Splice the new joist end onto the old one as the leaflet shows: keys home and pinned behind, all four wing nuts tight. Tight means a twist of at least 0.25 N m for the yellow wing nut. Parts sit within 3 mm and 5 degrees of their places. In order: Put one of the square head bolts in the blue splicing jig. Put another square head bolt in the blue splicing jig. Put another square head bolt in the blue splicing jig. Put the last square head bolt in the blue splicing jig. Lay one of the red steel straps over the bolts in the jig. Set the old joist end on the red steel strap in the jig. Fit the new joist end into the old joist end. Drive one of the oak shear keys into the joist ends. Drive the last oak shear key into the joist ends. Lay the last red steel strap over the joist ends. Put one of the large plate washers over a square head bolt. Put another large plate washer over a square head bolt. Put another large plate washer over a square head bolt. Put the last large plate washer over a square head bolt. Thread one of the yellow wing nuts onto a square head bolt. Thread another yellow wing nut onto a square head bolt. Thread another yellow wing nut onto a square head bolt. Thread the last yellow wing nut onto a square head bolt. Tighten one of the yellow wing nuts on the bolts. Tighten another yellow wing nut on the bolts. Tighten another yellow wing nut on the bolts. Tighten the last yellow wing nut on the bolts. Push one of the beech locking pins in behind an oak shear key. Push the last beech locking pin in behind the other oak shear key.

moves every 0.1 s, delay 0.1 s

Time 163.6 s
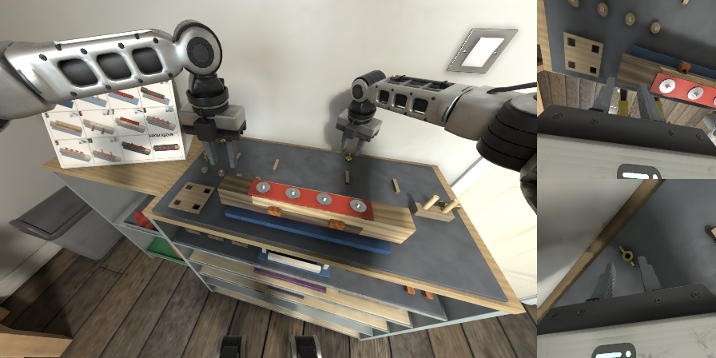C546 R569590373516598514567500426038e584528298 L473566328500600500598500479038e408517296 E500545

hold
R502511501500499500500
R504522501500498500500
R505525501500498500500
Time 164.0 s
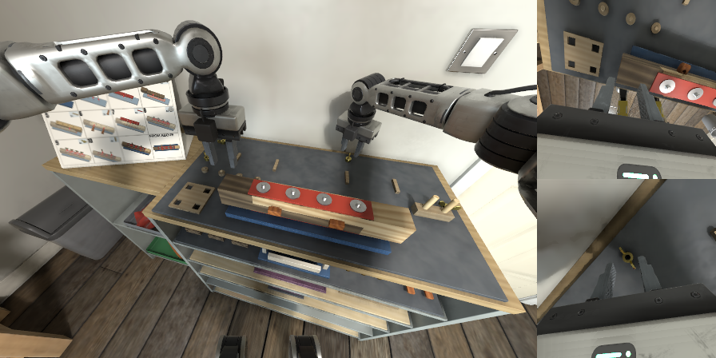C545 R570593373516598514567500426038e584529298 L473566328500600500598500479038e408517296 E500545

R504521502
R503512501
hold
R500500500
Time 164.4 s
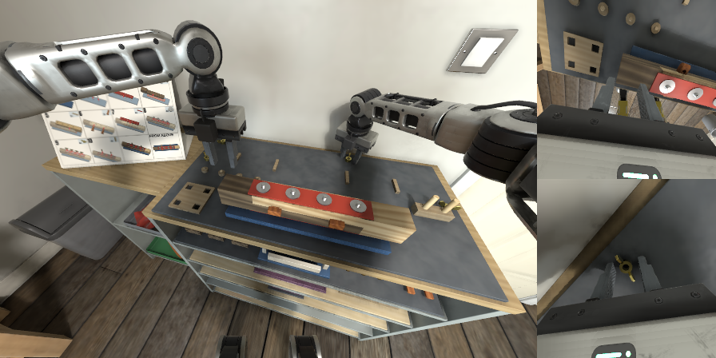C546 R571600373515598514568500427038e583533298 L473566328500600500598500479038e408517296 E500545

hold
R500500500500500500462
R500500500
hold
hold
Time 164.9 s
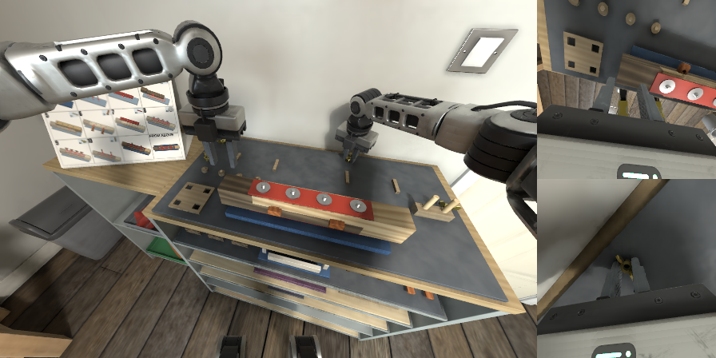C546 R571600373515598514568500427018e583533298 L473566328500600500598500479038e408517296 E500545

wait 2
R500493500e501491499
R500485500e502488499
R499482500
R499485499
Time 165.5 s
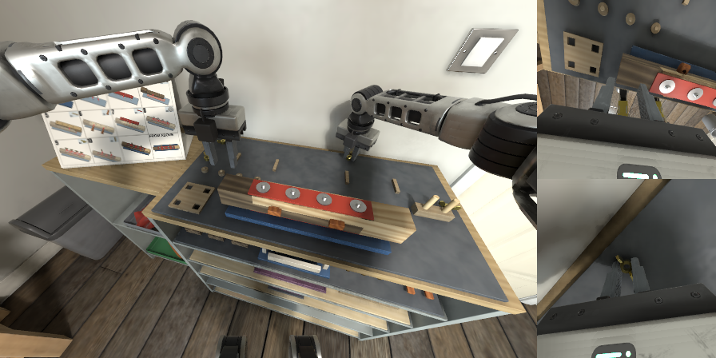C546 R571597373515598514568500427017e584531298 L473566328500600500598500479038e408517296 E500545

R500491499
hold
R500500500
hold
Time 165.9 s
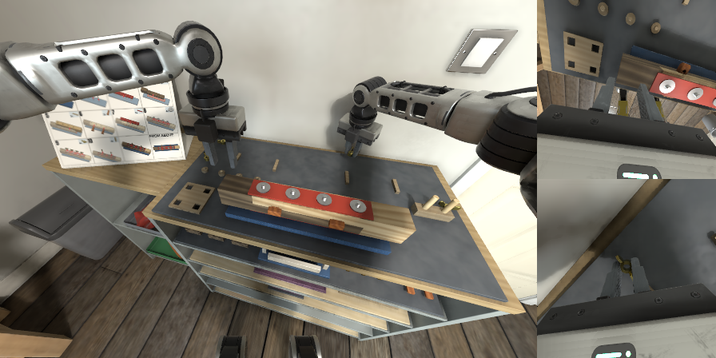C546 R571593373515598514568500427017e584529297 L473566328500600500598500479038e408517296 E500545

R499498500
R498489497500498500500
R494479493500496500500
R485475480499490501500
R475478465498483501500
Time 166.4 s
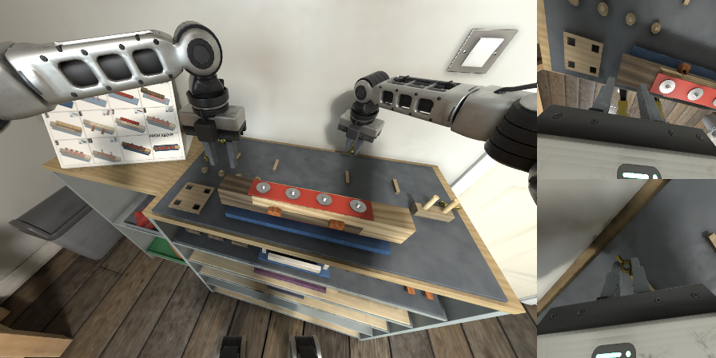C546 R570589372515598515570500429017e586526296 L473566328500600500598500479038e408517296 E500545

R471481455498478501500
R469484450498476501500e525487482
R468486449498475500500e519486484
R467486448498474500500
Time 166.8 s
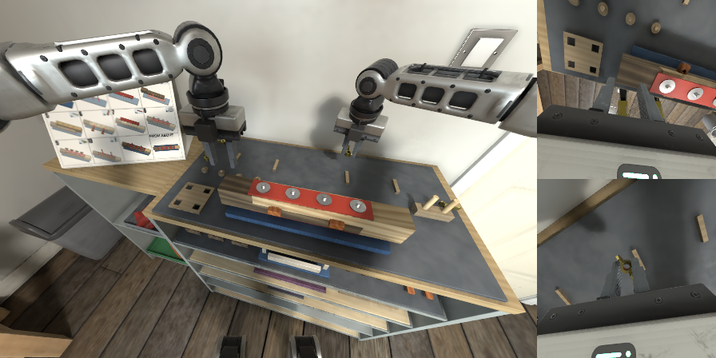C546 R558580355509598517588500453017e598521289 L473566328500600500598500479038e408517296 E500545

R466485448498474500500
R465483448499475500500
R466482448500475500500
R470483450500475500500
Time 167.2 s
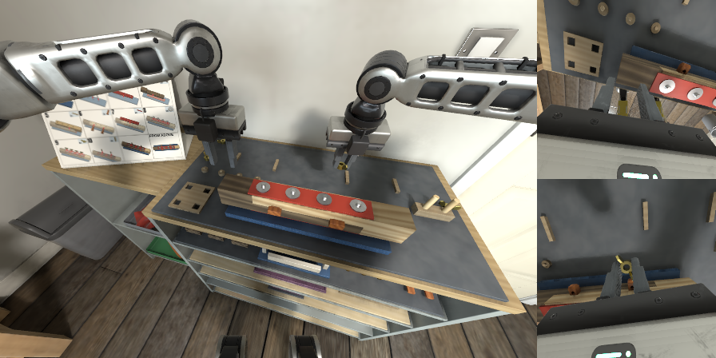C546 R543573333503598518599499489017e603516284 L473566328500600500598500479038e408517296 E500545

R474489457500478500500e499492499
R478498465500482500500e498494501
R485508479500488500500e497500503
R493514491e499505503
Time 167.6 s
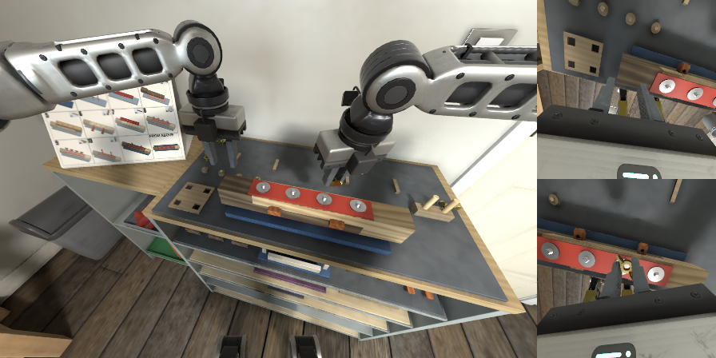C545 R532568314498598520598498521017e603513283 L473566328500600500598500479038e408517296 E500545

R499511498
hold
hold
hold
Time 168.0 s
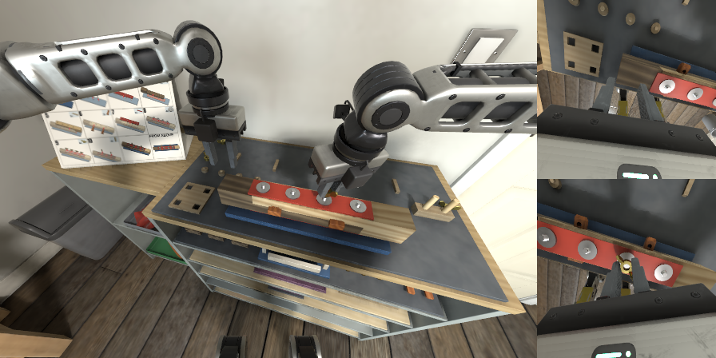C546 R530572312497598519597498525017e602515284 L473566328500600500598500479038e408517296 E500545

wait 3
R499503500500499501500
R499507500
R500509500
R500508500501502500500
